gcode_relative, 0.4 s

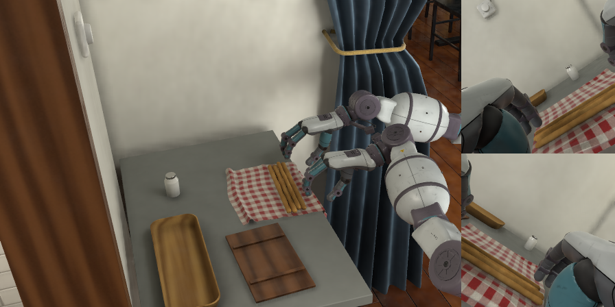R 663 -323 889, 50 14 -85, 82 23 52, 60, tips 21 18 153, 30 98 155, 6 98 155. L 606 -137 888, 51 15 -85, -81 -23 -53, 60, tips 22 -18 153, 30 -98 155, 6 -98 154. Base. Camera 653 1311 1912, 11 -85 -52, -99 -8 -9

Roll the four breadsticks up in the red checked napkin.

T1 G91 G1 X-2.9 Y-1.2 Z-3.3 A0.6 B-1.5 C0.0 S60.0
T2 G91 G1 X-2.9 Y-1.5 Z-2.8 A0.3 B-1.7 C0.0 S60.2
